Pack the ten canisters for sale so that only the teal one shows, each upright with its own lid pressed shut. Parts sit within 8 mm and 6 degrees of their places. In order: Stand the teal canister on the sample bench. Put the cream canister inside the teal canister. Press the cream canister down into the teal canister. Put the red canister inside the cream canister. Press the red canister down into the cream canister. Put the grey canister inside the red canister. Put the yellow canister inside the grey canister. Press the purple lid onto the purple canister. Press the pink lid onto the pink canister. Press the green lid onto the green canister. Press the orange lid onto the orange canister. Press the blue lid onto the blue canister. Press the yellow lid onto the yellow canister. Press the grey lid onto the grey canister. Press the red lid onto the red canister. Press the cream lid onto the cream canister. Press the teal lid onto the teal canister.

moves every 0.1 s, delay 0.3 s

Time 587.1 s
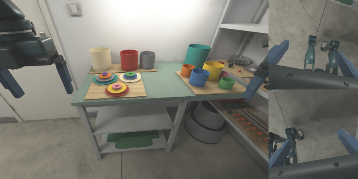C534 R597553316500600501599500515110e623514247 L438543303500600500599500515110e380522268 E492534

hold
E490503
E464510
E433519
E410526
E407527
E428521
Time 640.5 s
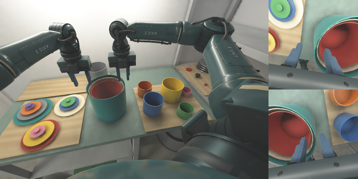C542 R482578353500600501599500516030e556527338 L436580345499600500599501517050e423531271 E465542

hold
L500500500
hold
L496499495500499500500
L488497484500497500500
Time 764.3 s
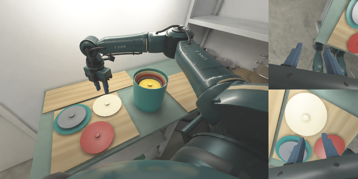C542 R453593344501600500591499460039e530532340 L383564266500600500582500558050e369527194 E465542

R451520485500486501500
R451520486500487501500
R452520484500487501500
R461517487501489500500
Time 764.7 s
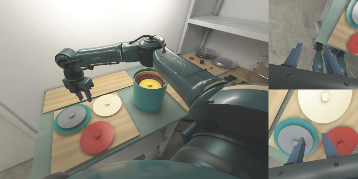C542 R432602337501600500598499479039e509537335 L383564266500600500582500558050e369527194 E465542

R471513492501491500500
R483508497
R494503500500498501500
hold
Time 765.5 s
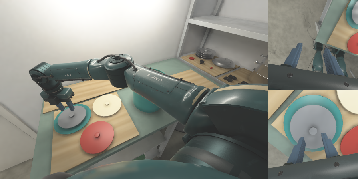C542 R411611330500600500600500499039e485545318 L383564266500600500582500558050e369527194 E465542

R500524502
R500519501
R500513500
hold
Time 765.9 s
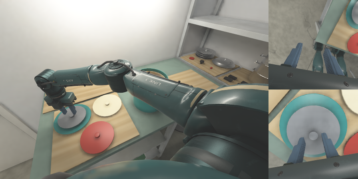C542 R411619331500600500600500499039e484549317 L383564266500600500582500558050e369527194 E465542

R500502500
hold
R500500500500501500461
hold
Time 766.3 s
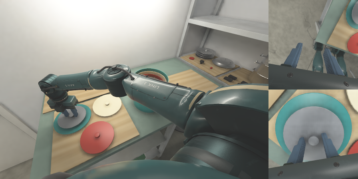C542 R411624331500600500600500499039e483553315 L383564266500600500582500558050e369527194 E465542

R500500500500500500500
hold
hold
hold
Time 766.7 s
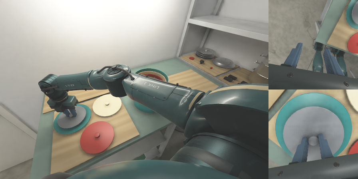C542 R411624331500600500600500499023e483553315 L383564266500600500582500558050e369527194 E465542

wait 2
R502487501
R506473503
R517467510500503500500
R529469516500505500500
R536471519500506500500
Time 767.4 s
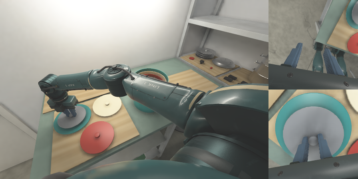C542 R412622331500600500600500499022e484552316 L383564266500600500582500558050e369527194 E465542

R540471518499507500500
R542471518499507500500
R543471519499507499500
R544471519500507499500
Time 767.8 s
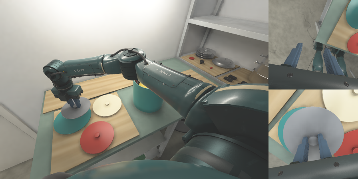C542 R422609337500600501600500493022e496543328 L383564266500600500582500558050e369527194 E465542

R545471520500507499500e544480512
R545472520500507500500
R544473520499507500500
R544474521499506499500
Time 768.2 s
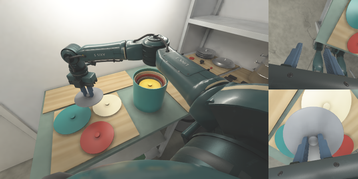C542 R440597344500600501599500483022e515536337 L383564266500600500582500558050e369527194 E465542

R545475521500506499500
R546477522500507500500
R546480522500508500500
R548487523500508499500
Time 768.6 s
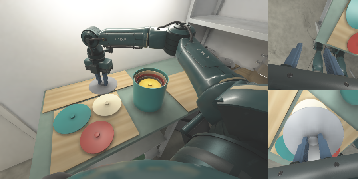C542 R459585353500600500596500474022e533529340 L383564266500600500582500558050e369526194 E465542

R548494524500507499500
R549497524500507500500e535501494
R546497523500508500500e531500493
R539497519500507500500e525500493
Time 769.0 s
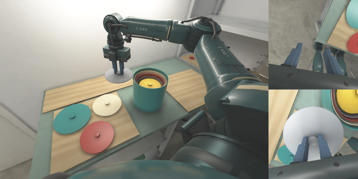C542 R478577363500600500593500463022e550527339 L383564266500600500582500558050e369526194 E465542

R529499513500504499500
R516500507500502499500
hold
hold
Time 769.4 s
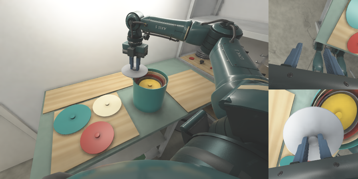C542 R497576372500600500589500454022e563529336 L383565266500600500582500558050e369527194 E465542

hold
hold
R511501494
R523503488
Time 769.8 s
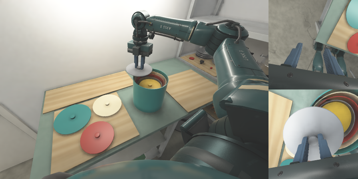C542 R501576374501600500588499452022e565529335 L383565266500600500582500558050e369527194 E465542

R531503484
R531503482
R523509486
R514517492
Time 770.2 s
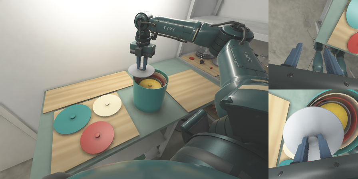C542 R506577371501600500588500452022e570530333 L383565266500600500582500558050e369527194 E465542

R506528497
R502534500
R500531500
R500522500
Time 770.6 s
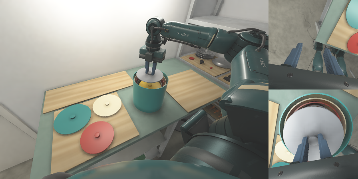C542 R516581366500600500588500452022e580533329 L383565266500600500582500558050e369527194 E465542

R500515499
R500511499
R500508499
R500510499
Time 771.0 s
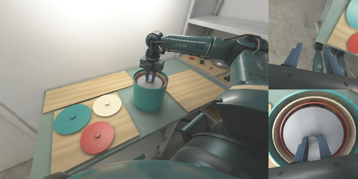C542 R516593366501600500588499452022e581536328 L383565266500600500582500558050e369527194 E465542

R500511499
R500510499
R500506499
R499502499
